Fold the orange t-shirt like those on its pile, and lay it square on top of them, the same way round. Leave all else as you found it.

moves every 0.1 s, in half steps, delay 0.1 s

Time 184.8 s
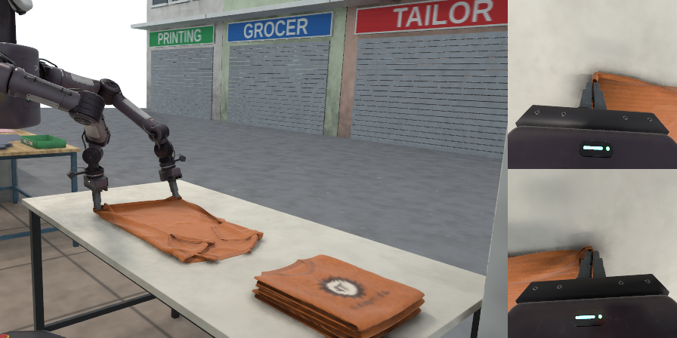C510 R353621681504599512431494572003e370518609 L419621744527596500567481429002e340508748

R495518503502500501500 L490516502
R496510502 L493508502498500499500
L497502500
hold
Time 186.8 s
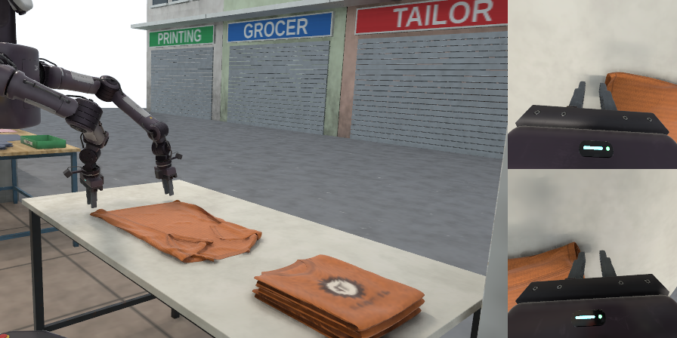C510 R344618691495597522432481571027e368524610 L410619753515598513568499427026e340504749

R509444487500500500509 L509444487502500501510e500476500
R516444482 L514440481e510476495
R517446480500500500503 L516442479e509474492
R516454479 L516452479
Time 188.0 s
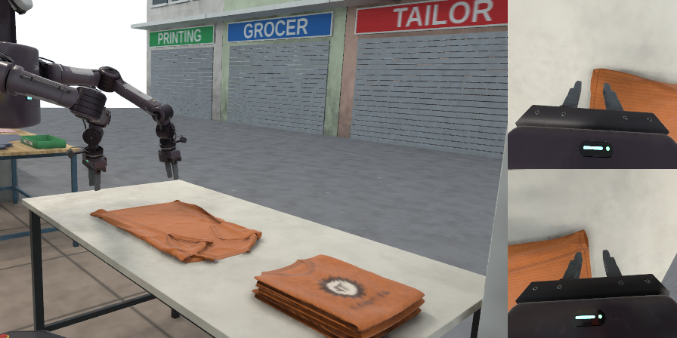C510 R349600686494597522432480571039e374514602 L415600748514598513569500427041e341494749

hold
hold
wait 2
B501498502
B506492509
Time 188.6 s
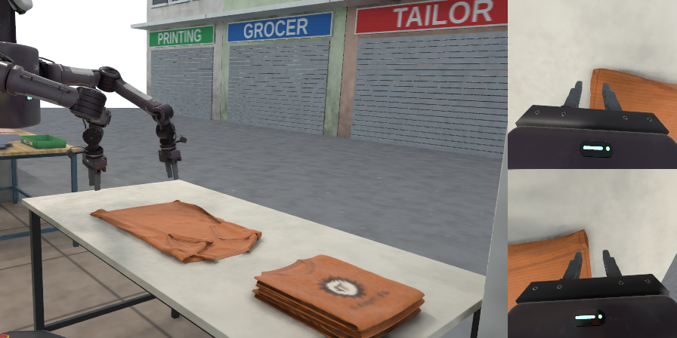C510 R349600686494597522432480571039e374514602 L415600748514598513569500427038e341494749

B512484519
B519476529
B525469537
B531463545
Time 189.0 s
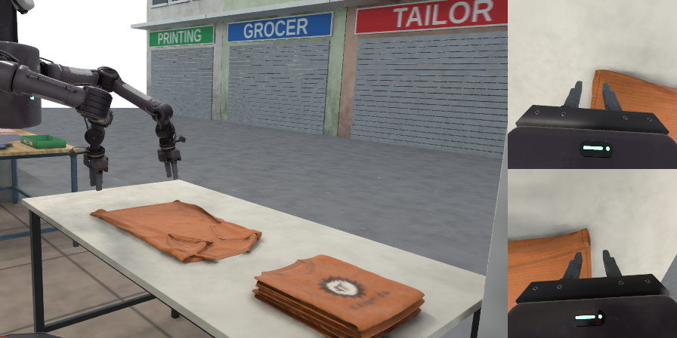C510 R352600684493598521429481567039e381514601 L414600750514598514572500431038e341495746

B535458551
B538454557
B541451561
B543449563
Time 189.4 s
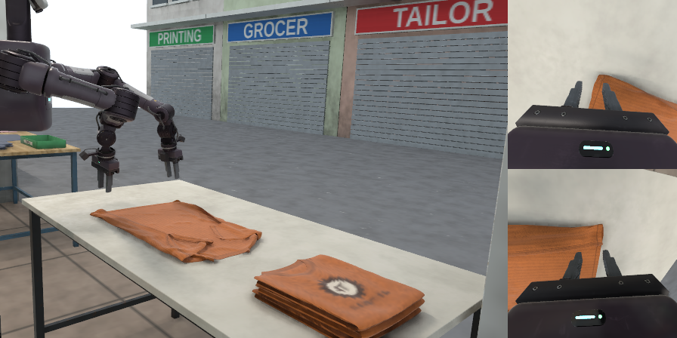C510 R362600679490597520419480556039e403514602 L413600753511598516582500443038e341495739

B543449563
B542450561
B540452558
B537456555
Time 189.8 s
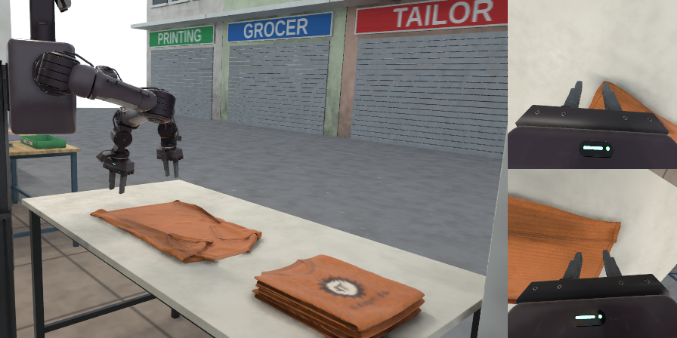C510 R375600675486597518410480539039e430514608 L411600758508598518592500460038e342495731

B532461549
B527466542
B522472534
B516480525
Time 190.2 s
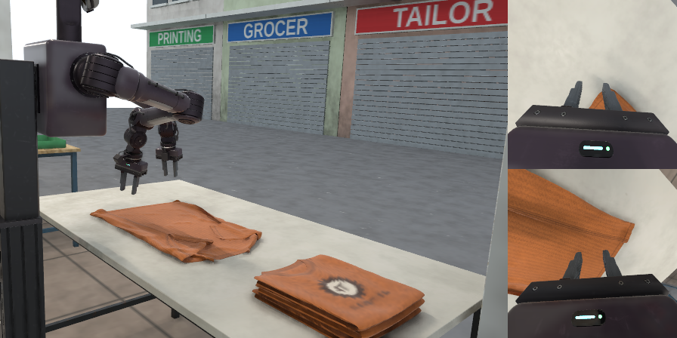C510 R386600675484597515405480525039e450514617 L409600762505598519597500474038e344494724

B510488515
hold
hold
hold
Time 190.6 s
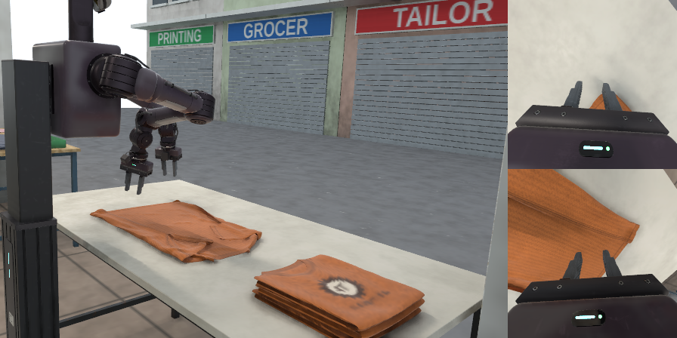C510 R389600675483597514404480520039e457514621 L408600763504598519598500479038e345494722

hold
hold
L504498495
hold
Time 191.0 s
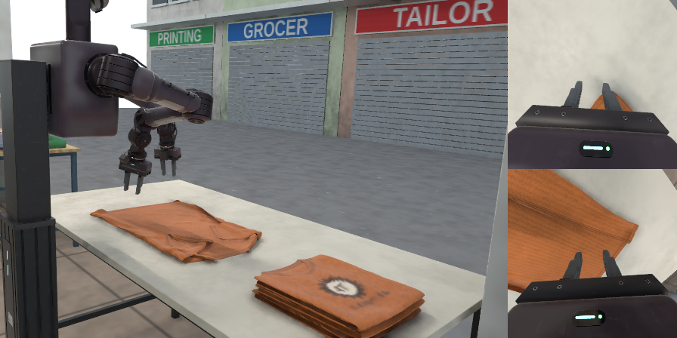C510 R388600675483598514404481520039e457514620 L407600764504598519598500479038e346494722

hold
hold
R514496491500496500500 L500498494500496500500
R530492481500492497500 L504500490498492499500
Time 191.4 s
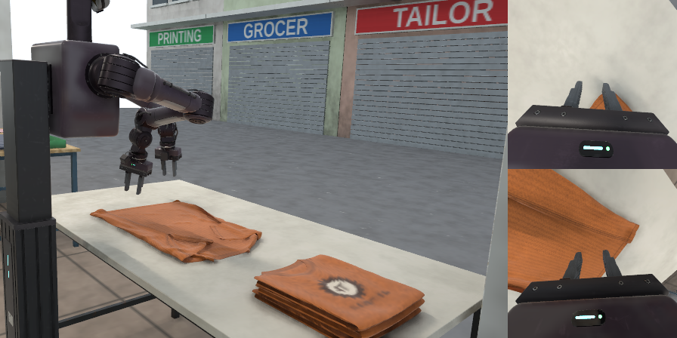C510 R389600675483597514404480520039e457514620 L407600763504598519598500479038e346494722

R538490478500490497500 L508500488498490499500
R539488476500488497500 L506502490497488500500
R539488473500488497500 L504502490497488500500
R543488471500486497500 L503502487498486499500
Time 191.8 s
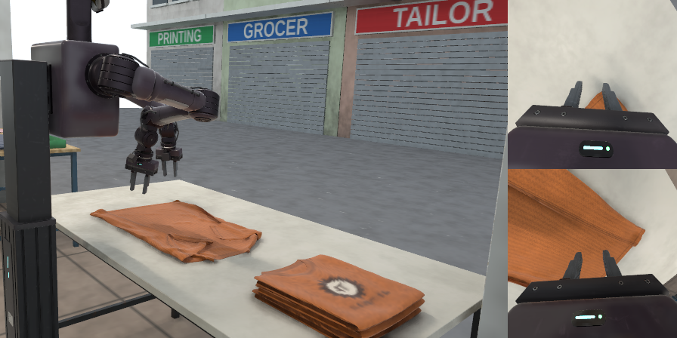C510 R396598671484598513402482513039e462512616 L408601762503598518599499487038e347495722

R548488470500484497500 L505504485498486499500
R551488465498484496503e535474466 L506504487497484500500
R556488464498484496500 L506504487496484499500
R558486463498484496500 L507506485496484499500
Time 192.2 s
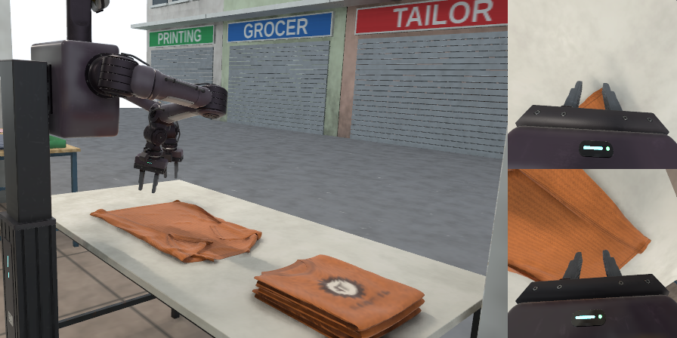C510 R407596664485598511401485502039e469508609 L410602760502599516600499498038e349497722

R558486463500482494500 L506508484496482499500
R560490465500482494496 L507506485497482497500
R561494463498482496500 L507506485498482499500
R563498462498480496500e525480453 L507508482497482500500
